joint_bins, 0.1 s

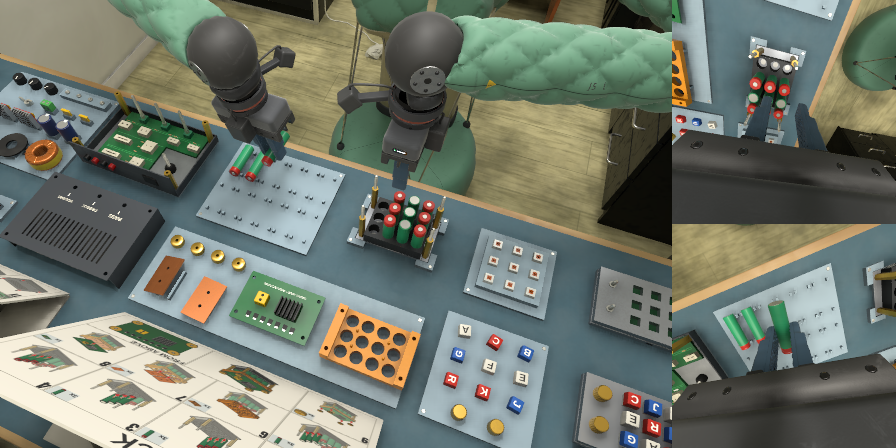R joints 106 39 -100 109 -69 81 -106, 699 -77 82, -12 14 -98, 13 98 13, 17. L joints 103 44 -89 112 101 -95 159, 699 145 131, 1 0 -100, -100 -1 -1, 32. Torso joints 455. Base. Camera 1134 222 698, -47 -21 -86, -38 93 -1

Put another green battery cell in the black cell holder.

126 129 132 125 136 126 131 0 129 128 129 127 129 127 127 74 128 128 128 128
